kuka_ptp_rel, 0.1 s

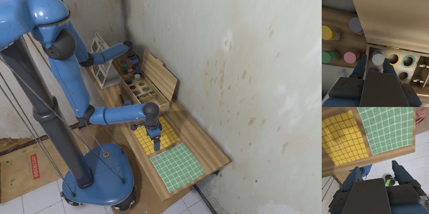R joints 30 -6 113 0 -107 -30, 336 -374 985, 0 0 -100, 0 -100 0, 94. L joints 19 7 84 3 -80 -13, 488 353 913, 20 2 -98, 11 -99 0, 50. Torso joints 845. Base. Camera 117 -1011 1900, 27 65 -71, 92 -39 -1

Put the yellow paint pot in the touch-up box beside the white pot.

L: PTP_REL {A1 2.31, A2 1.87, A3 -2.38, A4 0.15, A5 0.19, A6 -2.39}
L: GRIP(70.5)
